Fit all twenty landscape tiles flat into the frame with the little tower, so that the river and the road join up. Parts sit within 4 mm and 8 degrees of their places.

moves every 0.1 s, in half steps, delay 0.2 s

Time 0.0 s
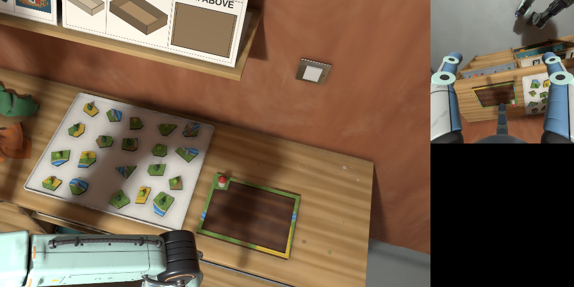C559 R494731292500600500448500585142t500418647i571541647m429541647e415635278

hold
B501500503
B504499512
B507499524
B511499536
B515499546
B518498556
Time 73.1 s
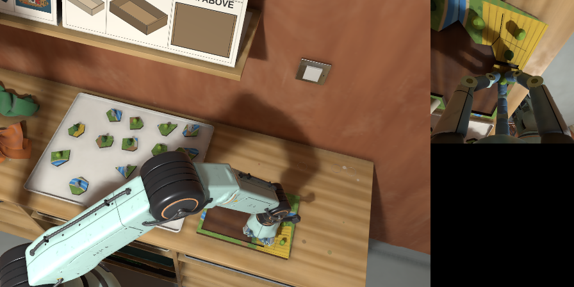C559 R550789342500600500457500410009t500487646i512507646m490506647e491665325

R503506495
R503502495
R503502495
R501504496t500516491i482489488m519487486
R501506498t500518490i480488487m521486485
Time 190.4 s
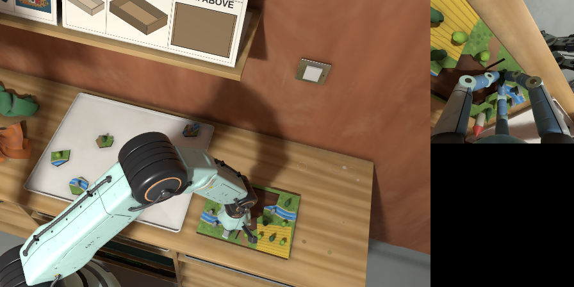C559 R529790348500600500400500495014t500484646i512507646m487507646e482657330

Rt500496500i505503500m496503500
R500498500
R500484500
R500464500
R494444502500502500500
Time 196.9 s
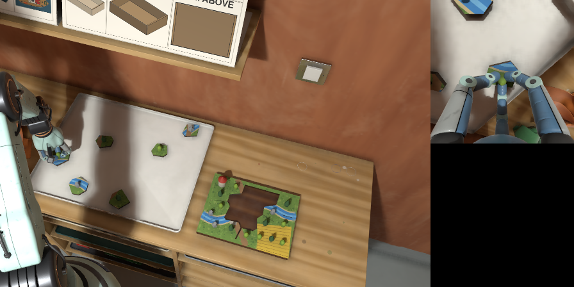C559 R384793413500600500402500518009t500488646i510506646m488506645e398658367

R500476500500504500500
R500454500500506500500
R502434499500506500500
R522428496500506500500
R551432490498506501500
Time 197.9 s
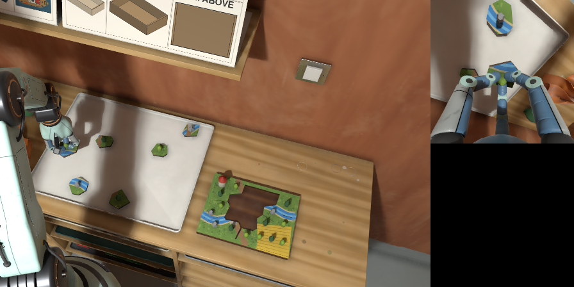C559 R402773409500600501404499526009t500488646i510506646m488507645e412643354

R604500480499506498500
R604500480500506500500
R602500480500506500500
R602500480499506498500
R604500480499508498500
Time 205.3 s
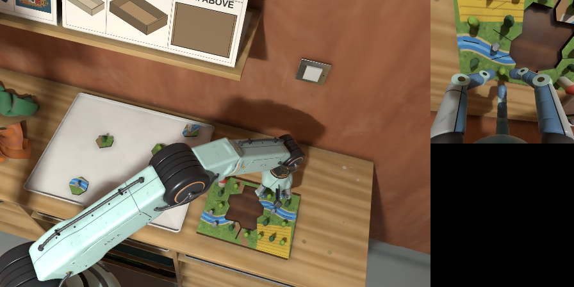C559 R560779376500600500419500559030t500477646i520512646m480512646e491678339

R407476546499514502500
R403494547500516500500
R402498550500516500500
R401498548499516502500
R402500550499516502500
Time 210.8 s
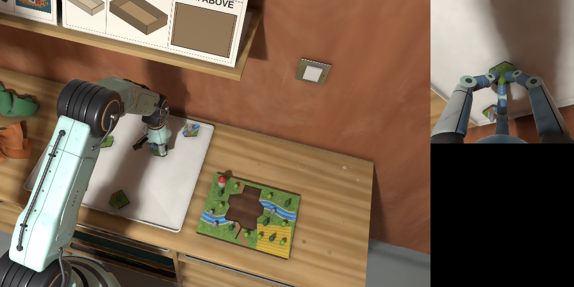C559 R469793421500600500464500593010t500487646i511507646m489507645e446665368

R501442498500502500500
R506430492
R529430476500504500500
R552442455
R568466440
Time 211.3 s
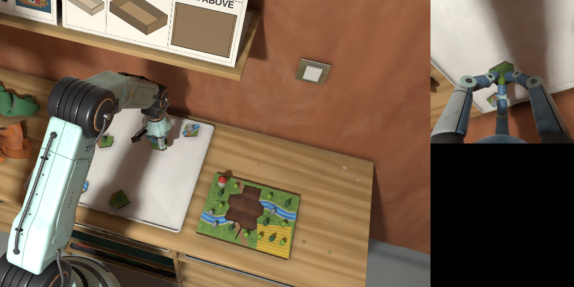C559 R472778418500600500467500594010t500487646i511507646m489507645e445656361

R577486433498502501500
R580498430498504501500i483489489
R580500430
R580500430499502498500
R580500428499502498500
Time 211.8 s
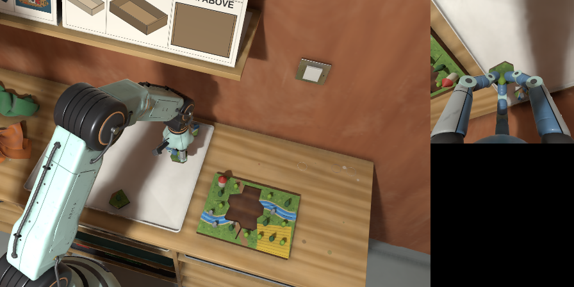C559 R492773400499600500469500595010t500487646i511506646m489507645e455650351

R580500428500502500500t500515492i482489488m517490489
R580500430500504500500t500514492i483489489m516490490
R580500430
R578500431498502499500
R578500431498502499500
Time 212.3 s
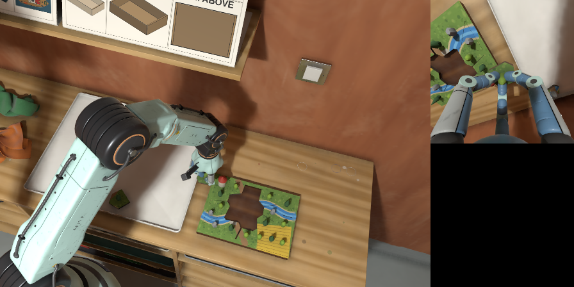C559 R513773381499600500471499596010t500487646i511506646m489507645e466650341

R580502428499502498500t500516491i480488487m518489488
R580506428499504498500t500514493i483490489m515490490
R577510431t500516491i480488487m518488488
R567514442500502500500t500514493i483490489m515490490
R552520455500502500500
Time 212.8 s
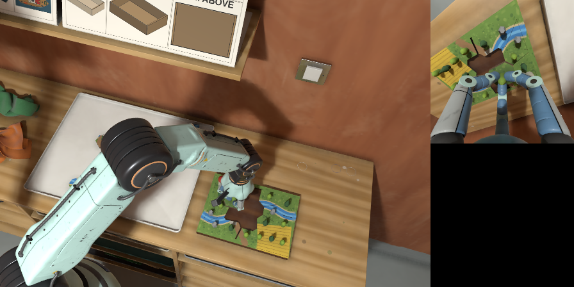C559 R535775361499600500473500596010t500487646i511506646m489506645e478654332

R535518468
R521512480499502498500
R512506491
hold
hold
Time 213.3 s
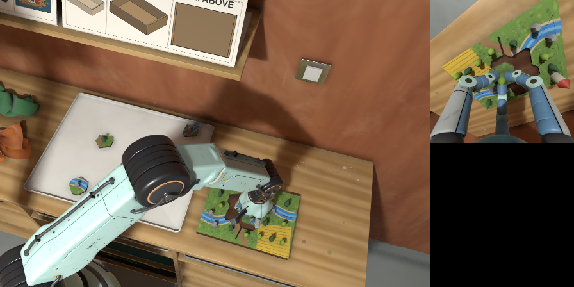C559 R544778353499600500475500597010t500487646i511506646m488506645e484658329

hold
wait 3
R499512502
R497526505
R498536507
R499538504
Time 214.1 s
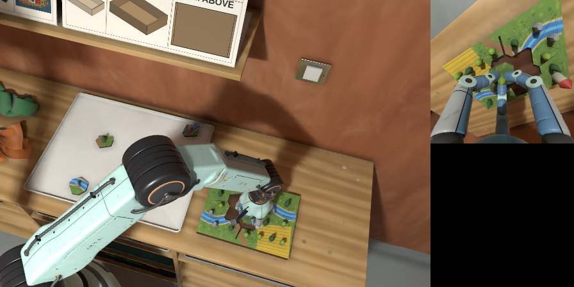C559 R543780354499600500475500597010t500487646i511506646m488506645e484660330

R499534502
R498526501
R500522500
R499518498
R501512498
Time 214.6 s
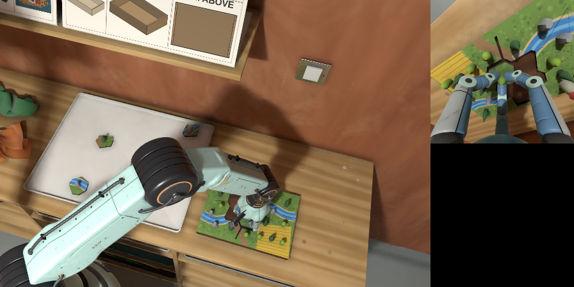C559 R543789354499600500475500597010t500487646i511506646m488506645e487665331

R503504495
R502502493
R502500493
R501504498
R500506500500498500500
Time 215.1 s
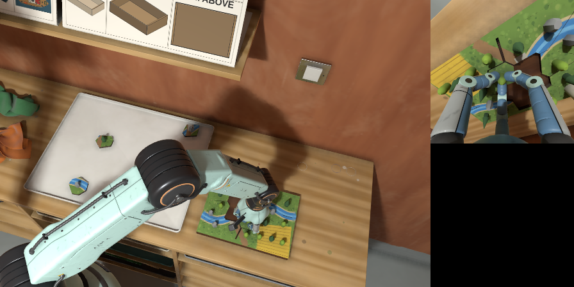C559 R543791353500600500475500597010t500487646i511506646m488506645e488666331

hold
Rt500516491i481488487m518488488
Rt500518489i479486485m520487486
Rt500520488i477485483m523485484
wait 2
Rt500510495i487492493m512492493
Rt500500499i499500500m501500500
Rt500498500i502501500m498501500
Rt500496500i503502500m497502500
Rt500493500i508504500m494504500
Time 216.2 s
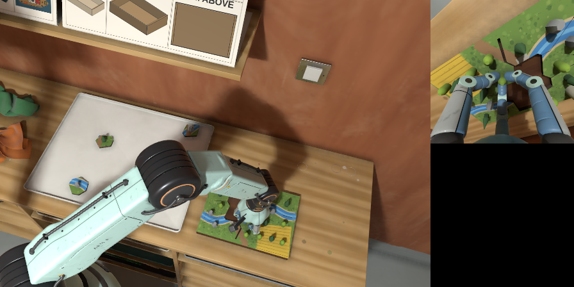C559 R544791353500600500474500597012t500486646i512507646m487507646e488666331

Rt500492501i508504500m493504500
Rt500495501i505503500m495503501
hold
R500492500
R500476500
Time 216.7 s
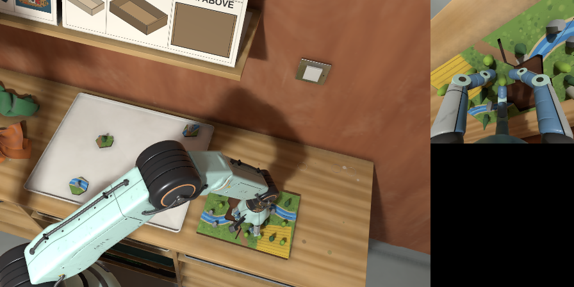C559 R543792353500600500474500597029t500478646i519511646m480512646e488666331

R501454502500504500500
R497436505500508500500
R485432523500512500500
R471442552500514500500
R459460578498514501500
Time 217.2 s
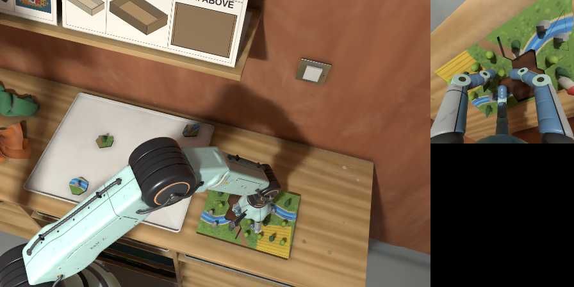C559 R543781354500600500478500598030t500477647i520511646m480512647e483658330

R452482590498512501500
R449496595500514500500
R447500593501514502500
R447500593501514502500
R449500593502512499500
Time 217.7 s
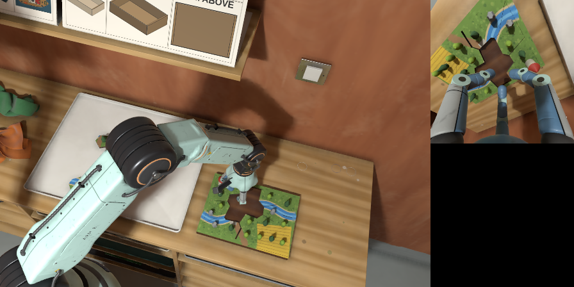C559 R531774376500600499491501600030t500477647i520512646m480512647e474657341

R449500593502512499500
R448500591500514500500
R447500593500514500500
R449502593502514501500
R449502593502514501500
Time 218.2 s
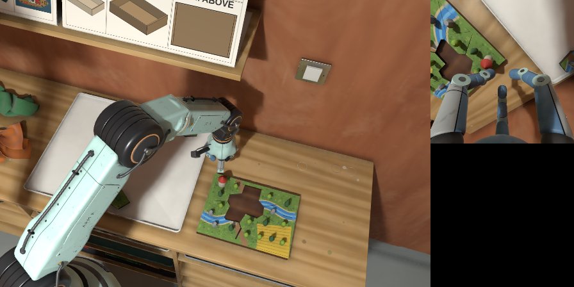C559 R517773402500600499504501600030t500477647i520512646m480512647e467661353

R449500593500512500500
R447504593500512500500
R448516591502514499500
R456526581502514499500
R465534561502514501500
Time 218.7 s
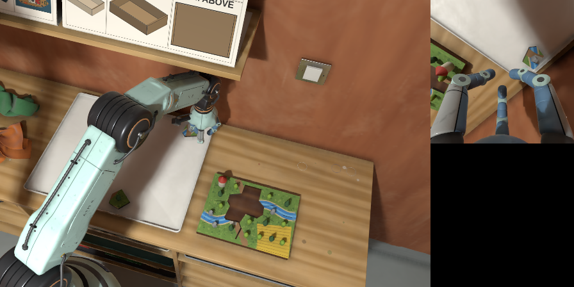C559 R503774427500600499517501599030t500477647i520512646m480512647e460672366

R475534544502512501500
R483526530500510500500
R490516517500508500500
hold
hold
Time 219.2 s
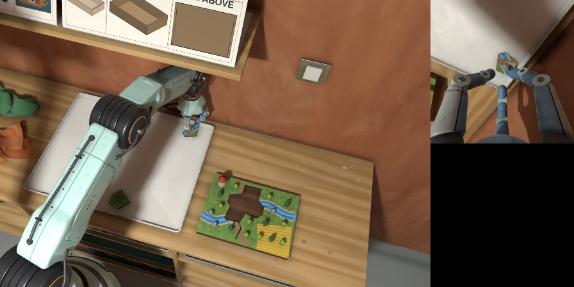C559 R496782441500600499528501596030t500477647i520512646m480512647e458684373

hold
R500500500
hold
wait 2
R503516503
R504532507
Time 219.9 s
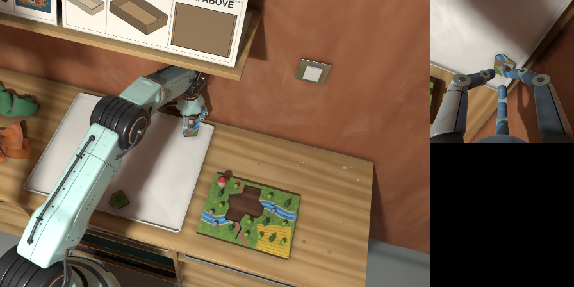C559 R496782441500600500529501596030t500477647i520512646m480512647e458684373

R502544506
R501542502502500499500
R499536498
R499524498
R500514500
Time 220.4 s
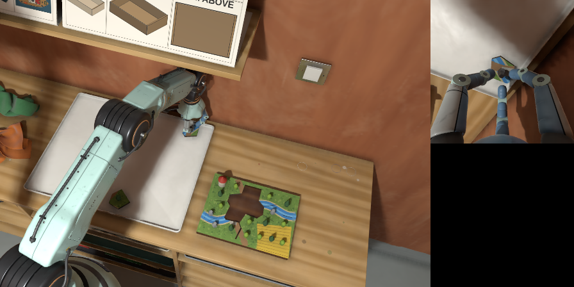C559 R496791442500600500529500596030t500477647i520512646m480512647e459691374

hold
hold
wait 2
Rt500505500i496498500m505497500
hold
Rt500505500i496498500m505497500
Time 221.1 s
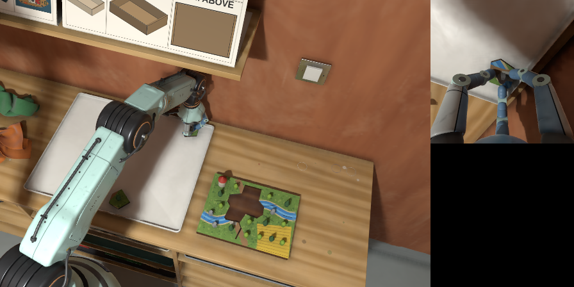C559 R496794442500600500529500596030t500477647i519511646m480512647e459692375

Rt500505500i496498500m505497500
Rt500505500i496498500m505497500
Rt500505500i496497500m505497500
Rt500501500i500499500m501499499
Rt500508496i490494495m511494494
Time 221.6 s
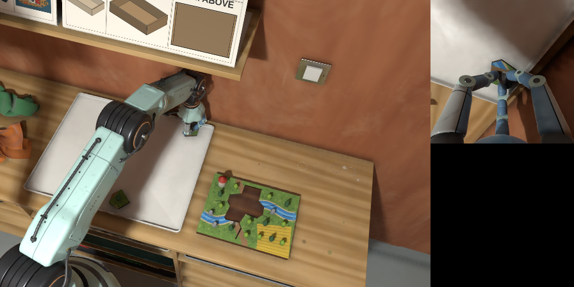C559 R496794442500600500529500596015t500485647i514509647m487508647e459692375

Rt500516491i481489487m520488486
Rt500521487i474485481m526485480
Rm525485481
Ri476486483
Rt500519489
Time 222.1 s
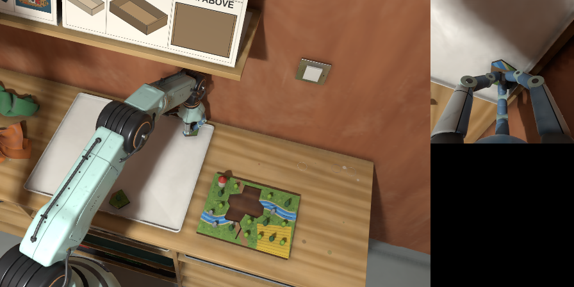C559 R496794442500600500529500596011t500487646i513508646m489507646e459692375

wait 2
R500492500
R500484500500502500500
R499478498500516500500
R499472496500530500500
R499464496500536500500
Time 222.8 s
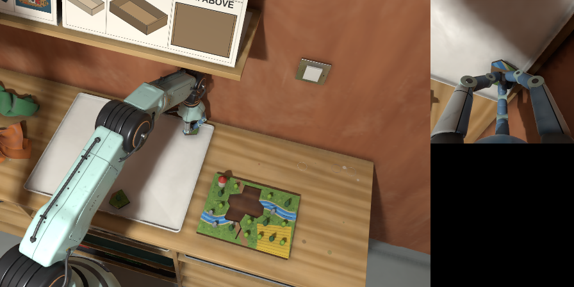C559 R496791442500600500534500594011t500487646i513508646m489507646e458690374

R498458494500536500500
R499460490498536501500
R500460485498538501500
R506462484500538500500
R512466482500538500500
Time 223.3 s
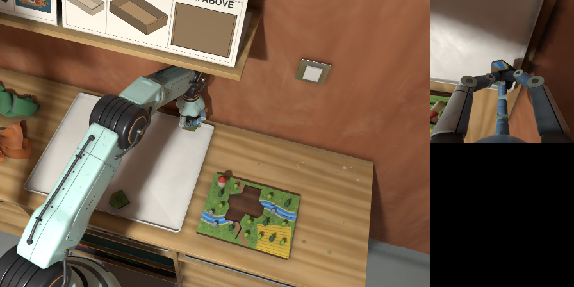C559 R496781440500600500563500577011t500487646i513508646m489507646e457681371

R516474481500538500500
R517482479498538501500
R517488472498536501500
R518492466500536500500
R519494462499538498500
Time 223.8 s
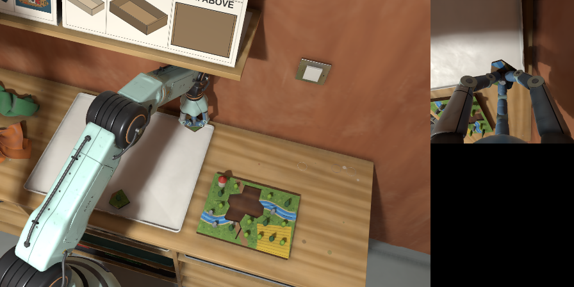C559 R500774434500600500587500550011t500487646i513508646m489507646e459674367

R517498462500538500500
R519500462500538500500
R519500462498536501500
R517500462498536501500
R517500462500538500500
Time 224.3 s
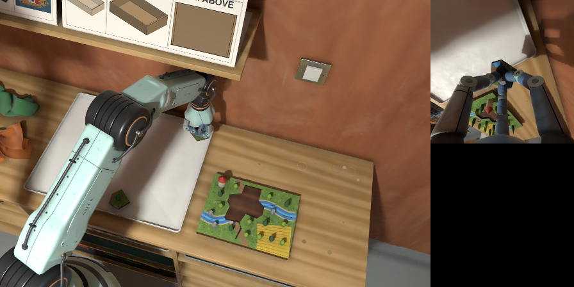C559 R505774424500600500599500517011t500487646i513508646m489507646e461668362

R517500462499538498500
R519500462499538498500
R519500462500538500500m524486483
R517500462500536500500
R517500462498536501500
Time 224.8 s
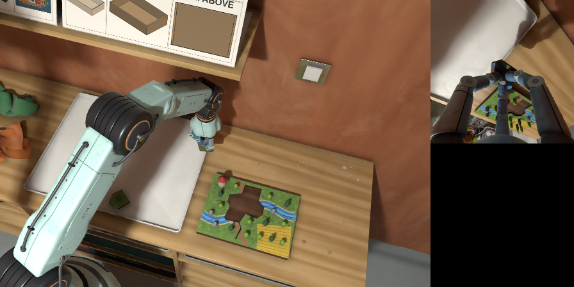C559 R509774413501600500598500481011t500488646i513508646m489507646e463663357

R517500462500538500500
R519500462500538500500
R519500462500536500500
R519500462500536500500i475486482
R517500462500538500500
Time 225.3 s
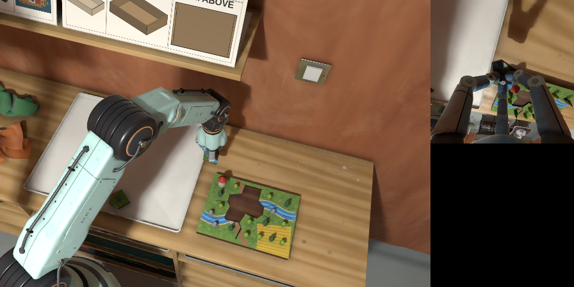C559 R514774403500600500585500448011t500488646i513508646m489507646e466659352

R517500462498538501500
R517500462498536501500
R519500462499536498500
R519500462499538498500
R517500462500538500500
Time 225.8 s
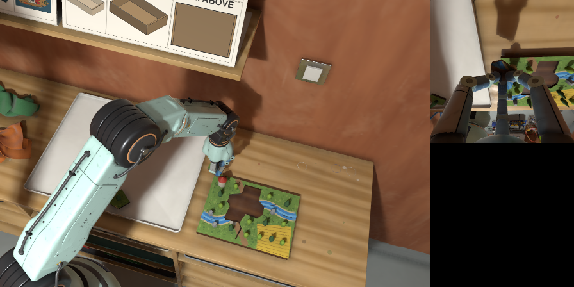C559 R519774392500600500562500422011t500488646i512508646m489507646e468656347

R517500464500536500500
R517500462500536500500
R519500462500538500500
R517500462498538501500
R519500462498538501500
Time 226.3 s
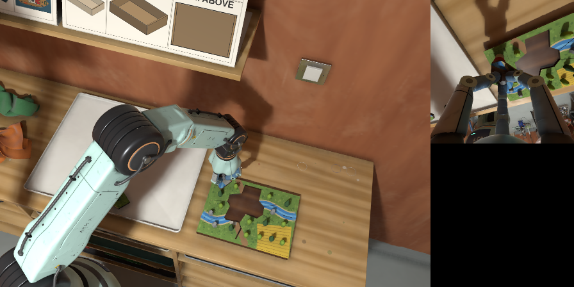C559 R523774382500600500530500405011t500488646i512508646m489507646e471654342

R519500462500538500500
R519500462500538500500
R517500462500536500500
R517500462499536498500
R517500462499536498500
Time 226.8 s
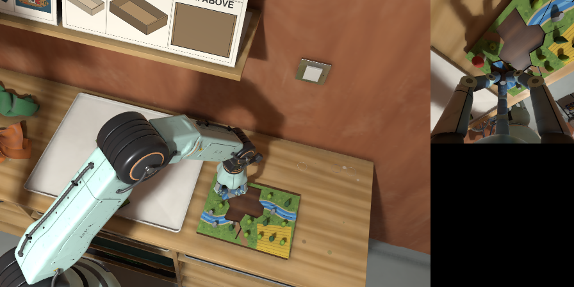C559 R528774371500600500495500400011t500488646i512508646m489507646e473653337

R517500462498538501500
R516500469498538501500
R512500476500534500500
R505500486500522500500
hold
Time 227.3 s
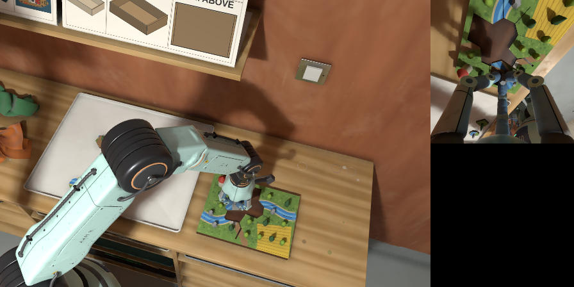C559 R532774362500600500461500408011t500488646i512508646m489507646e476652333

R500500500
hold
R502500499500502500500
R503500497500510500500
R504500493500518500500
R503500495500514500500
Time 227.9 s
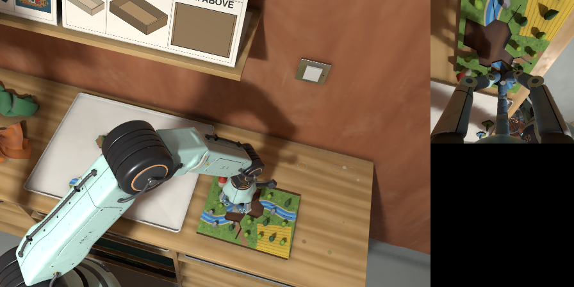C559 R532774361500600500456500410011t500488646i512508646m489507646e476652332

hold
R500500500
hold
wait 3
R501518504
R504536505500502500500
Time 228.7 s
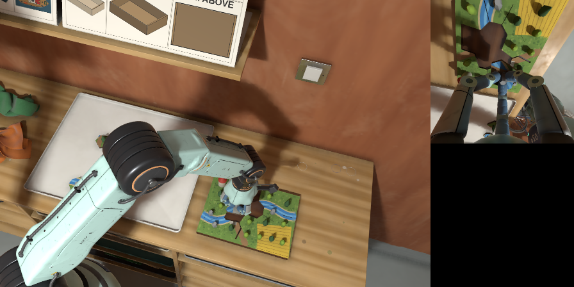C559 R533774360500600500450500414011t500488646i512508646m489507646e476652332

R504552505
R501556504
R501550502
R500540500
R500530500
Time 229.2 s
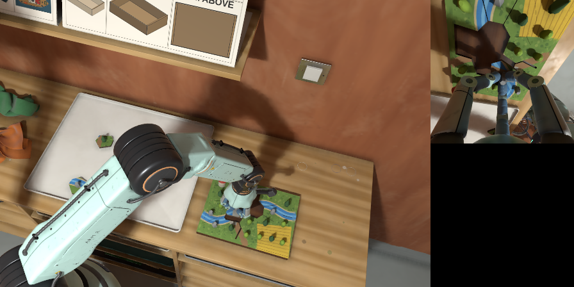C559 R533785362500600499449499414011t500488646i512508646m489507646e481660335

R500520500
R498512499
R497506497
R496500495
R496500495
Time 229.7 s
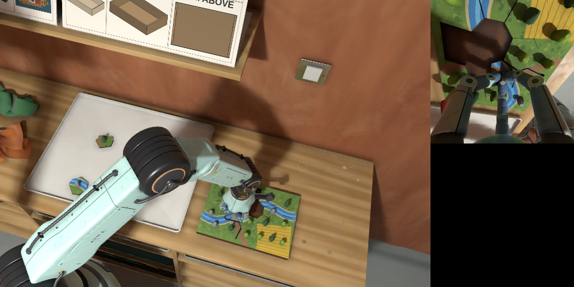C559 R533792361500600500449500414011t500488646i512508646m489507646e483663336

R497504497
R498506499
R500504500
R500502500
hold
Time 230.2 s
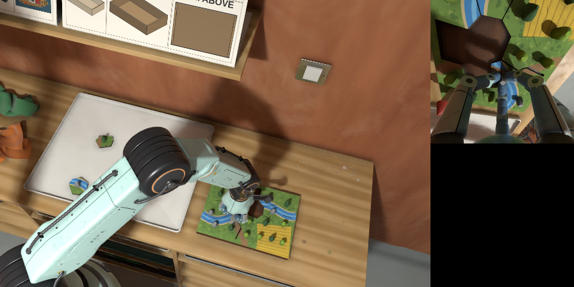C559 R533792361500600500449500414011t500488646i512508646m489507646e483663336

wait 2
Rt500510495i486492492m513492493
Rt500499500i499500500m501500500
Rt500498500i502501500m498501500
Rt500496500i503502500m497502500
Rt500492500i506504500m493504500
Rt500492500i507504500m492504500
Rt500492500i504502500m492504500
Rt500495500m494503500
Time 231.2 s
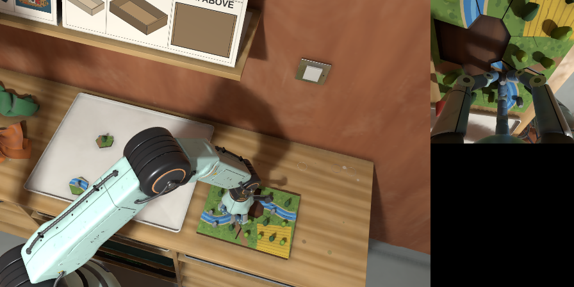C559 R533792361500600500449500414023t500481646i517511646m484509646e483663336

R500492500t500496501i500499501m498502501
R500476500t500502500i498498499m503498499
R498454501500494500500t500509497i491495496m511494496
R496434501500484500500t500502500i500500501m502499500
R477428515500478500500t500502499i496498499m504498499
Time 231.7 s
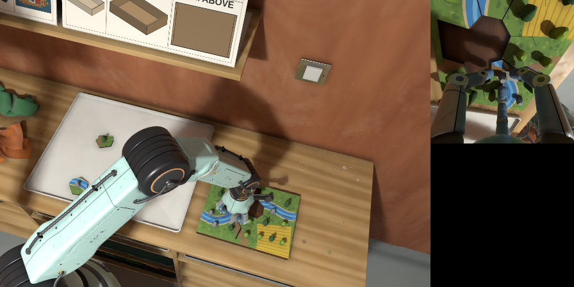C559 R532789361500600500449500414030t500476646i519511646m480512646e481659335

R443436534500474500500t500497502i505503502m496502502
R412456551500474500500i503502501
R394480560501474502500
R389494564501474502500m498501501
R389500566501474502500
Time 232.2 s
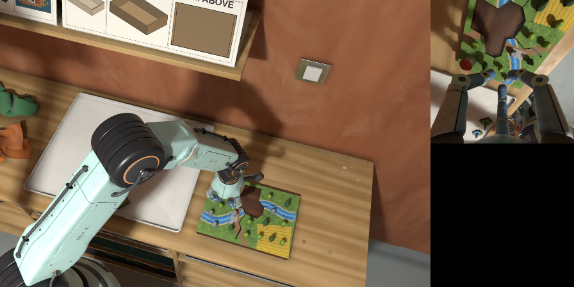C559 R518773369501600500469500405028t500477647i519511646m481511646e467647337

R388500566499474502500
R388500566500476500500
R386502567500476500500
R387500564501474502500
R389500566501474502500
